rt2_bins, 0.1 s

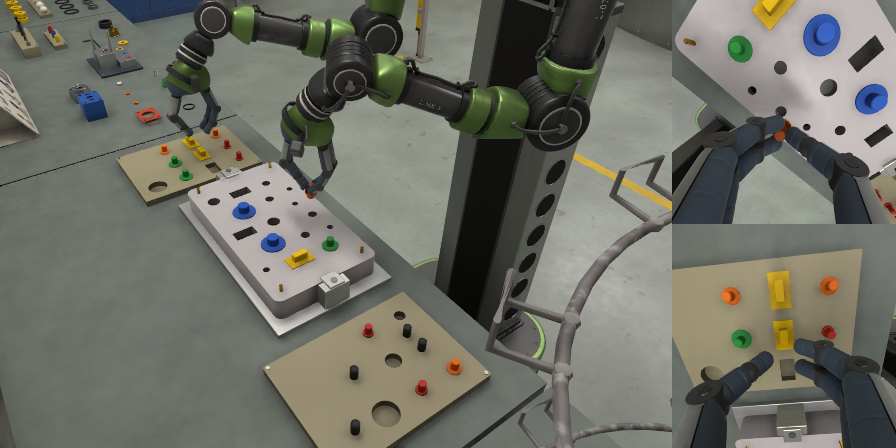R 511 -369 73, 0 0 -100, -100 -1 0, 20, tips 0 -19 145, 12 18 146, -12 18 146. L 442 -7 108, 0 0 -100, 65 -76 0, 1, tips 0 9 145, 12 -8 147, -12 -8 147. Base. Camera 849 680 668, -43 -64 -64, -83 56 0

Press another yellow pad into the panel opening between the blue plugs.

0 128 128 128 128 128 128 214 128 128 128 128 128 128 128 128 128 128 128 128 128 128 128 254 128 128 128 128 128 128 128 128 128 128 128 128
